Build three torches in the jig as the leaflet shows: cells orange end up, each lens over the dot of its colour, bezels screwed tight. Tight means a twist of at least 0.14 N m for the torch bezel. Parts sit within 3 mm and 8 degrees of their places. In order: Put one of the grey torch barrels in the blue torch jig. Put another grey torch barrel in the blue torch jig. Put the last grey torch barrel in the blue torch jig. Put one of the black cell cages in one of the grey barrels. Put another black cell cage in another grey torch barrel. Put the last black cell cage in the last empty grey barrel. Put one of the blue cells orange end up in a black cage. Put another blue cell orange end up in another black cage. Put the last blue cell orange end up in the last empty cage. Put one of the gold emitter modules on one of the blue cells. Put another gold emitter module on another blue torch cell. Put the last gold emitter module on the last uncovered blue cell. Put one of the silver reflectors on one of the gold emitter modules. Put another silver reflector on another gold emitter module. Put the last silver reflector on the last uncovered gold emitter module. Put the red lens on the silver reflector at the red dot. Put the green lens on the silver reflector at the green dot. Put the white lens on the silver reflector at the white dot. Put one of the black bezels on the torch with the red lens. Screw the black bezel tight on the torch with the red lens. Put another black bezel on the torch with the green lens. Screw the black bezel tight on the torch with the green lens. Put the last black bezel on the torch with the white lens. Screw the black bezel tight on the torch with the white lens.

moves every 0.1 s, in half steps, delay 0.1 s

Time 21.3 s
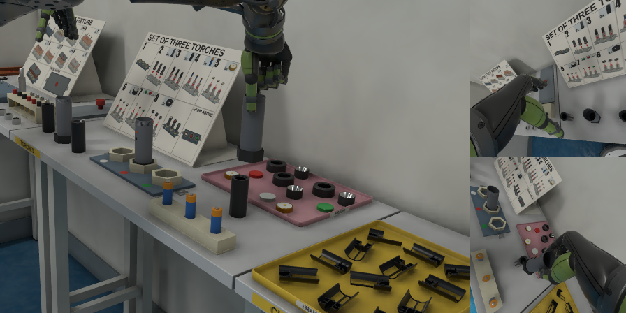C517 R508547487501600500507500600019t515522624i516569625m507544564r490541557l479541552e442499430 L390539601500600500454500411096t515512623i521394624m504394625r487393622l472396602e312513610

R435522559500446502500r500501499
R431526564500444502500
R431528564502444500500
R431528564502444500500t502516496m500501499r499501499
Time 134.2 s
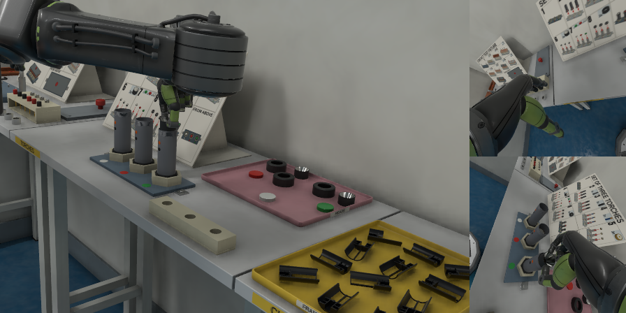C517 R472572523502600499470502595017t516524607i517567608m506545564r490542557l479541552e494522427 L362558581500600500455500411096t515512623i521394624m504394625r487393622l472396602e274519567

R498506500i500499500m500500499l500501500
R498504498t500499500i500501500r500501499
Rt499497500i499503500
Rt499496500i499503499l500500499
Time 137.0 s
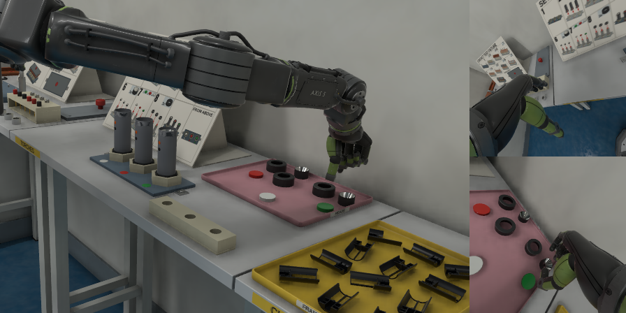C517 R562591510500600500546500589026t516518607i516575608m506543574r490540566l479539559e496529440 L362558581500600500455500411096t515512623i521394624m504394625r487393622l472396602e274519567

R518524497
R504512500
R498500500
hold
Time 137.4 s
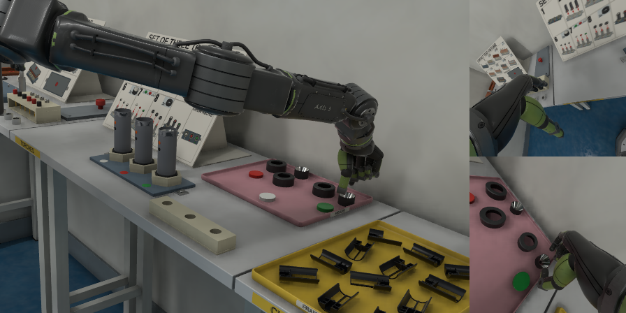C517 R565594509500600500546500589026t516518607i516575608m506543574r490540566l479539559e496532443 L362558581500600500455500411096t515512623i521394624m504394625r487393622l472396602e274519567

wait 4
R498496500
R498496500
hold
hold
R498510500
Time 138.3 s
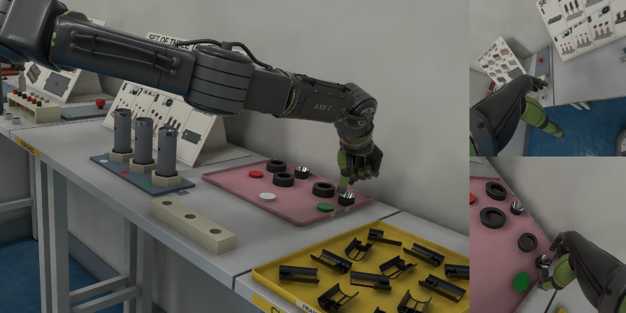C517 R565594509500600500546500589026t516518607i516575608m506543574r490540566l479539559e496532443 L362558581500600500455500411096t515512623i521394624m504394625r487393622l472396602e274519567

R500522498
R500524498
R500520498t501505500i501495500
R498510498
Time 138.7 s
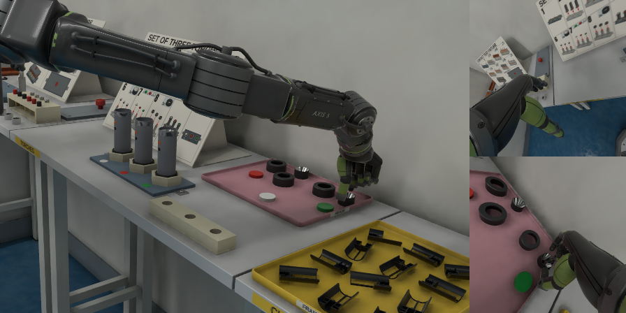C517 R565600509500600500546500589025t516519607i516574608m506543574r490540566l479539559e496534445 L362558581500600500455500411096t515512623i521394624m504394625r487393622l472396602e274519567

R496502498i501495500
Rt500502500i501495500
R498498498i500496500
Rt499497500i500499500
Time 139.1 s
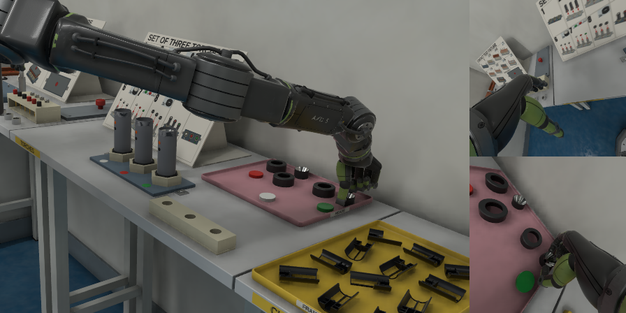C517 R565600509500600500546500589018t517523607i517569608m506543574r490540566l479539559e496534445 L362558581500600500455500411096t515512623i521394624m504394625r487393622l472396602e274519567

Rt500500499i500497499m500500499r500500499
Rt500503499i501496498m500500497r500500497l500500497
Ri501496498l501500497
Rt500505499i501495498m500500497r500500497
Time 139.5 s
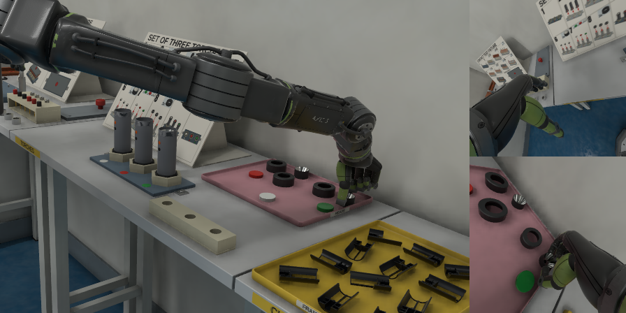C517 R565601509500600500546500589017t517523606i518567607m506543572r491540564l479539557e496535445 L362558581500600500455500411096t515512623i521394624m504394625r487393622l472396602e274519567

Ri500494499m500500497r500500497l501501497
R498490500m500500497
R498484500m500500497r500500497l500500498
R494468500i501494498m500500497r499500497l500500498
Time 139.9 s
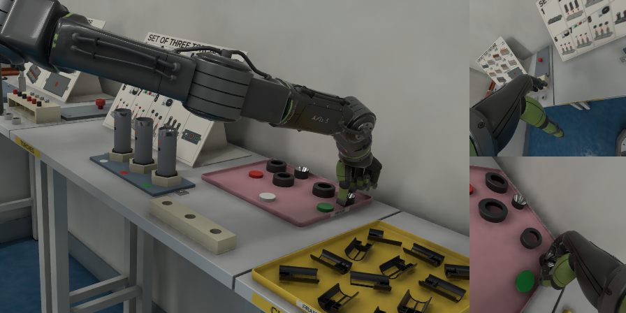C517 R565600509500600500546500589017t517524607i517567608m506543569r491540561l480540554e496534445 L362558581500600500455500411096t515512623i521394624m504394625r487393622l472396602e274519567

R484452501
R464444506500496500500m500500497r500501498l500501498
R445442513500492500500
R425448520500490500500
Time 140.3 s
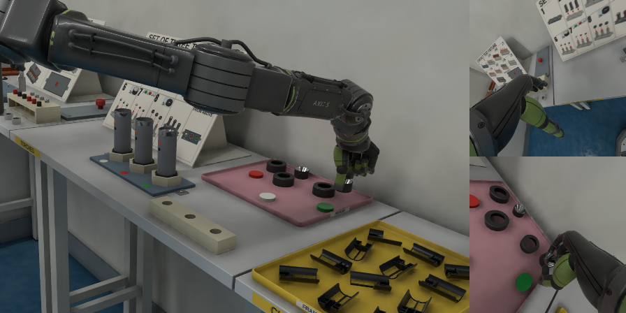C517 R560590510501600500544500590017t517524607i517567608m506544565r490540558l479540552e496528437 L362558581500600500455500411096t515512623i521394624m504394625r487393622l472396602e274519567

R411456523502486500500m500501498r499501499l500501499
R405464525502482502500
R403470525500482502500
R401472525500484502500m500501499r500501499
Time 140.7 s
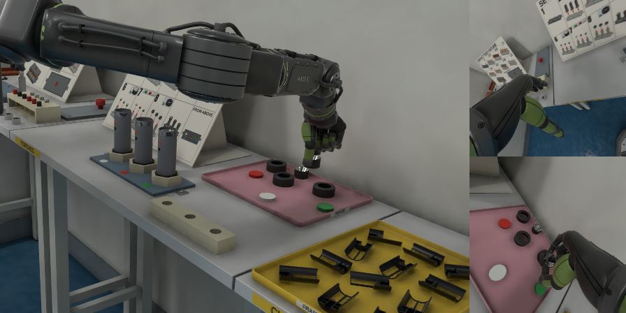C517 R538581517501600500533499594017t517524607i517567608m506545563r490541557l478541551e494524429 L362558581500600500455500411096t515512623i521394624m504394625r487393622l472396602e274519567

R403472523500484502500
R403472523500482500500
R403470525500482500500
R403470525500482502500r500501499l500501500
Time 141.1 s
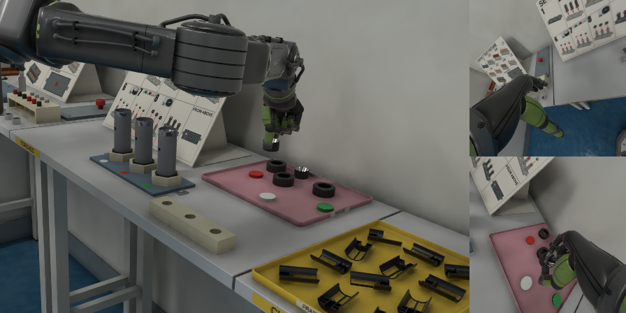C517 R520576522501600500522499598017t517524607i517567608m506545562r490542556l478541551e493522426 L362558581500600500455500411096t515512623i521394624m504394625r487393622l472396602e274519567

R403472525500482502500
R403474525500482502500
R403472525500482500500e509498520
R403472525500484500500
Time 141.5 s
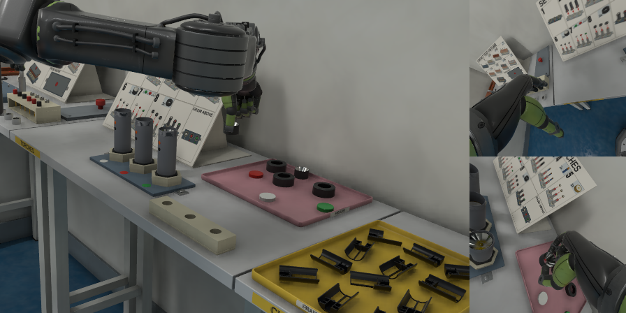C517 R496570528501600500507500600017t517524607i517567608m506545562r490543556l478542551e494522429 L362558581500600500455500411096t515512623i521394624m504394625r487393622l472396602e274519567

R403472523500484500500
R403474523500482502500
R403474525500482502500
R405480525500486500500
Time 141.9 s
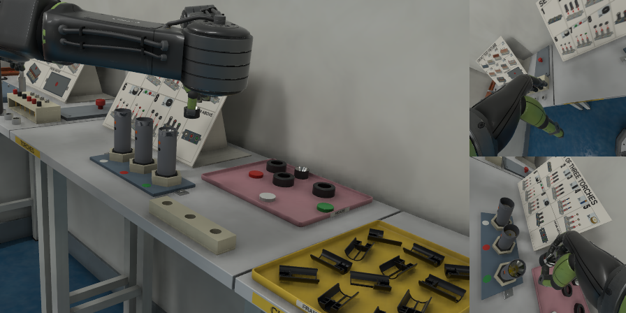C517 R475564534500600500494500600017t517524607i517567608m506545562r490543556l478542551e496523437 L362558581500600500455500411096t515512623i521394624m504394625r487393622l472396602e274519567

R407488523500488500500
R421506518500490502500
R441520513
R466526506500498500500
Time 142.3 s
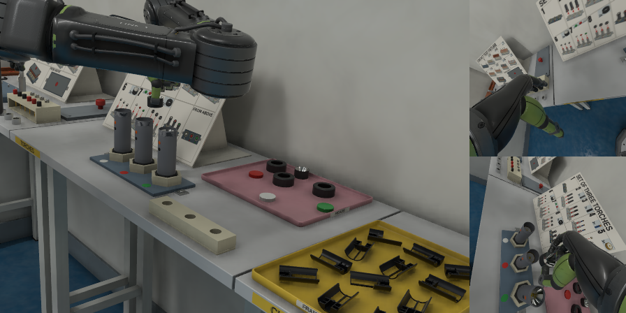C517 R458565539500600500488500599017t517524607i517567608m506545562r490543556l478542551e497527448 L362558581500600500455500411096t515512623i521394624m504394625r487393622l472396602e274519567

R486524501
R496514498
hold
hold
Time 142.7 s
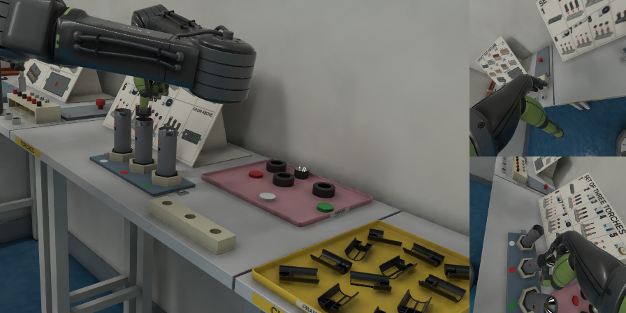C517 R456569539500600500487500599017t517524607i517567608m506545562r490543556l478542551e497529449 L362558581500600500455500411096t515512623i521394624m504394625r487393622l472396602e274519567

hold
hold
R502500498
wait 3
R500500498498500500500
R498504498t499502498i501495498m500500501r500500501l500499500
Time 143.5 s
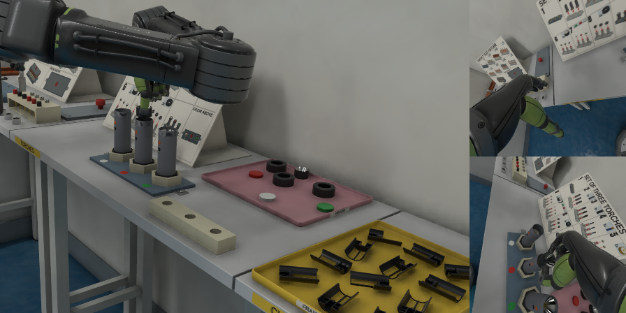C517 R457569539500600500487500599017t517524607i517567608m506545562r490543556l478542551e497529449 L362558581500600500455500411096t515512623i521394624m504394625r487393622l472396602e274519567

R498508500l500499501
R500510502m500499502
R502510500t500501499r500500501l501500501e500496500
R500510498i501496499
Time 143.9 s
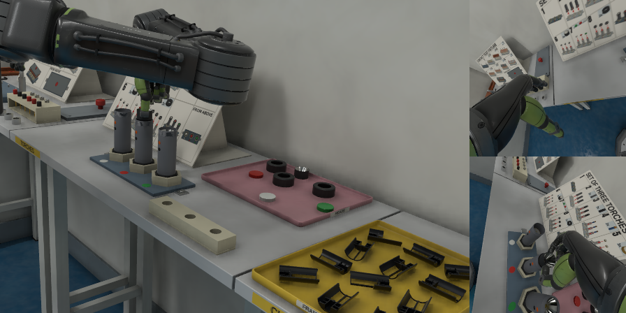C517 R457571540500600499487501599017t516524607i517567608m506545564r490543557l478541552e497529450 L362558581500600500455500411096t515512623i521394624m504394625r487393622l472396602e274519567

Ri500499500m500501499l500500499
R498502498t500499500i500501500r500500499l499500499
Rt499497500i499503500
Rt499496500i499503499
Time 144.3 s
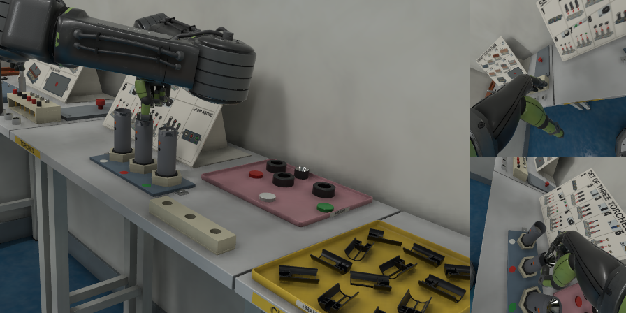C517 R457573540500600499487501599020t516522607i517569608m506545563r490542557l477541551e497529449 L362558581500600500455500411096t515512623i521394624m504394625r487393622l472396602e274519567

hold
Rt501500500i500503500m500499504r500499502l501498502
Rt501501500i500502500m500499506r500498506l501498503
R500494498t500498500i499504500m500500506l501498506
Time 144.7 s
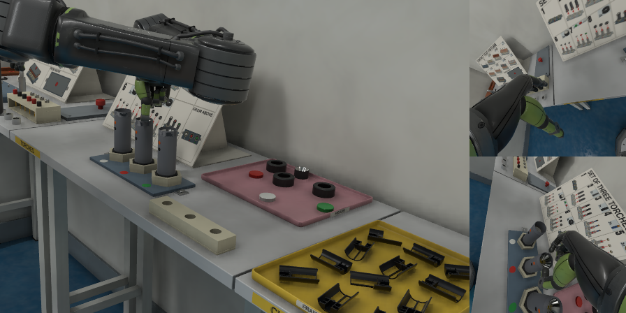C517 R457573540500600499487501599023t516520607i517572608m506545565r490542558l478540552e497529449 L362558581500600500455500411096t515512623i521394624m504394625r487393622l472396602e274519567

R500482498m500500506
R504470498500502500500i500502500m500499505r500500502
R520462495500506500500r500500502l501500502
R542462492500514500500m500499502r500500502
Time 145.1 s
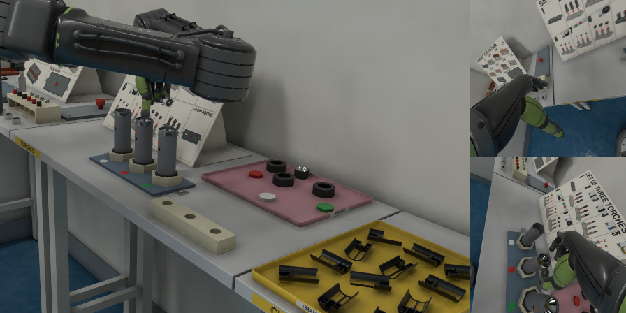C517 R458569539500600499488501599027t516518607i516575608m506544573r490540563l478539557e497527449 L362558581500600500455500411096t515512623i521394624m504394625r487393622l472396602e274519567

R565472489500528500500m500500501r500500502l501500502
R583490486500540500500r500500502
R591504485500548500500l500500501
R595514487500554500500
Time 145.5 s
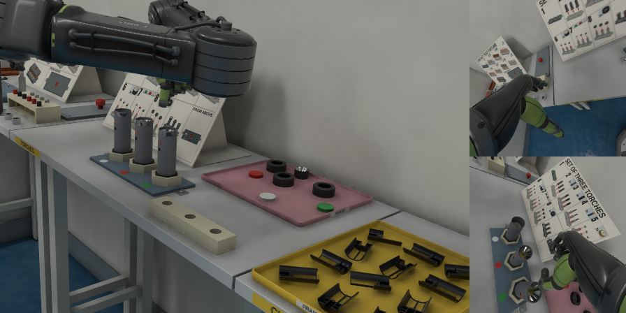C517 R474564537500600500512500599027t516518607i516575608m506544574r490540565l479539559e497525441 L362558581500600500455500411096t515512623i521394624m504394625r487393622l472396602e274519567

R594516491500556500500
R594518493500556498500
R594518497500554498500
R592518503500554498500
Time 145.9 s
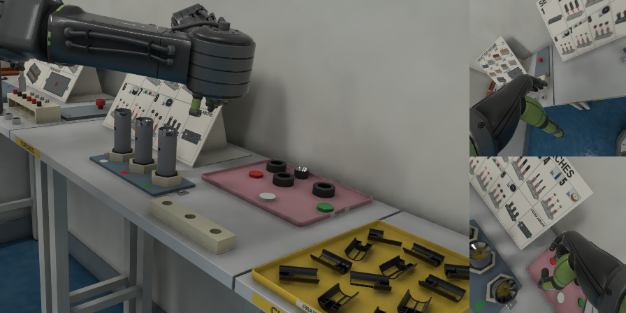C517 R495569535499600500552501585027t516518607i516575608m506544574r490540566l479539560e497525439 L362558581500600500455500411096t515512623i521394624m504394625r487393622l472396602e274519567

R593518509500556498500e504506534
R593518513500556498500
R591516519500554498500
R589518523500554498500
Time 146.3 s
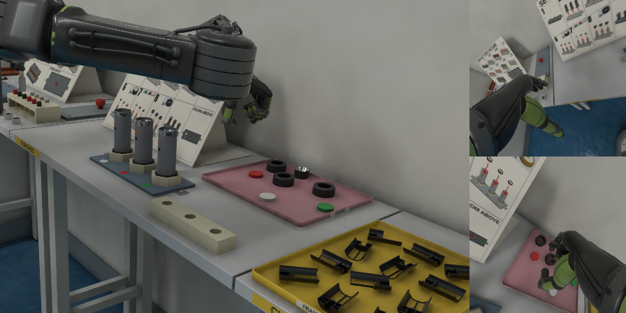C517 R516573537499600500583501556027t516518607i516575608m506544574r490540566l479539560e497528448 L362558581500600500455500411096t515512623i521394624m504394625r487393622l472396602e274519567

R588520528500556498500
R584526528500556498500
R575536526500550498500
R565546523500544498500
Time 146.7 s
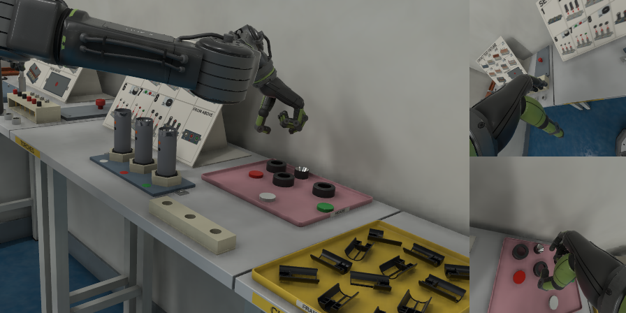C517 R536579542499600500599501517027t516518607i516575608m506544574r490540566l479539560e496532464 L362558581500600500455500411096t515512623i521394624m504394625r487393622l472396602e274519567

R549554515500532498500
R531556510500520498500
R514546505
R502532504500502498500
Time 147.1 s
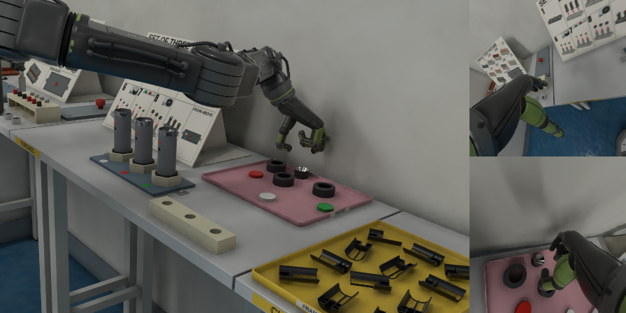C517 R546591545499600500600501495027t516518607i516575608m506544574r490540566l479539560e492537475 L362558581500600500455500411096t515512623i521394624m504394625r487393622l472396602e274519567

R498516500
Re500496502
hold
hold
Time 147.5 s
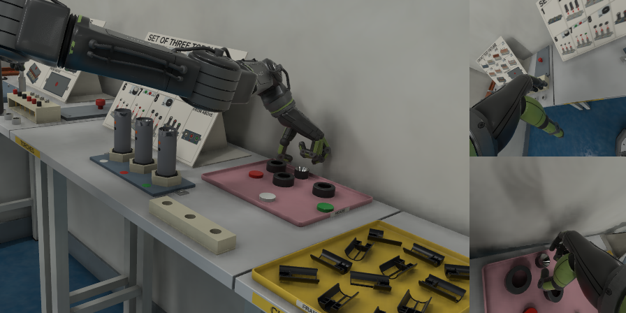C517 R546594546500600500600500495027t516518607i516575608m506544574r490540566l479539560e492537475 L362558581500600500455500411096t515512623i521394624m504394625r487393622l472396602e274519567

R500508500
R502520498
R500522498
R500518498t501505500i500495500
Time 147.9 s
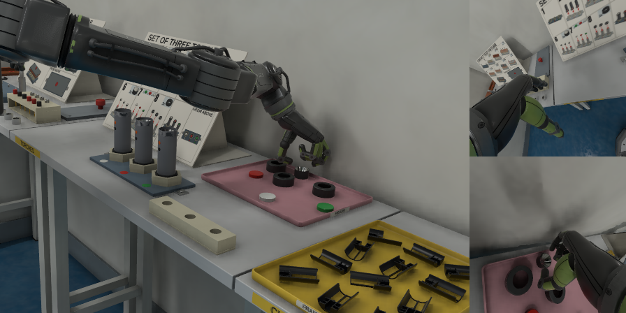C517 R546597546500600500600500495027t516518607i516575608m506544574r490540566l479539560e492539476 L362558581500600500455500411096t515512623i521394624m504394625r487393622l472396602e274519567

R500510498
R498504498i501495500
Ri501495500
Rt500501500i500495500
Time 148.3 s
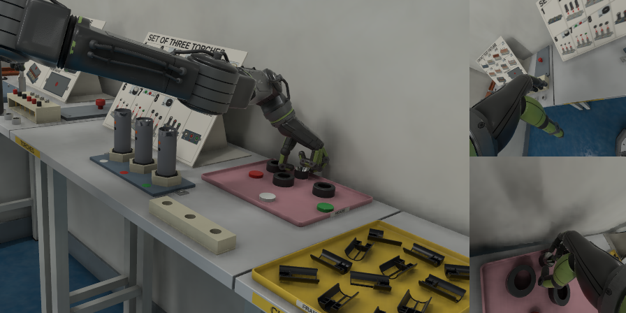C517 R546600546500600500600500495019t517523607i517570608m506544574r490540566l479539560e491539476 L362558581500600500455500411096t515512623i521394624m504394625r487393622l472396602e274519567

Ri500499500
Ri500499499
Rt500503499i500497498m500500497r500500497l500501498
Ri501495498l501500497
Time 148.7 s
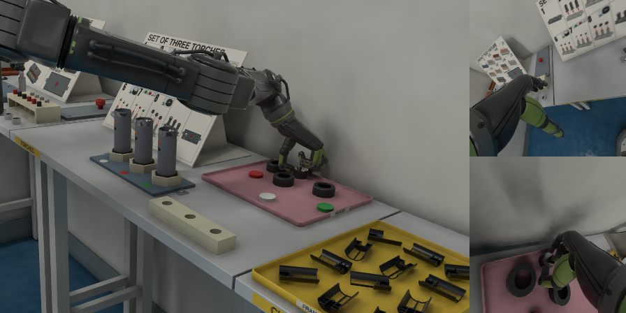C517 R546600546500600500600500495018t517523607i517568608m506544574r490540565l479539559e491539476 L362558581500600500455500411096t515512623i521394624m504394625r487393622l472396602e274519567

Rt501505498i501494498m500500497r500500497l501500497
Rm500500497r500500497l501501497
R498492500m500500497l501500497
R498482498t500504499m500500497r500500497l500500498
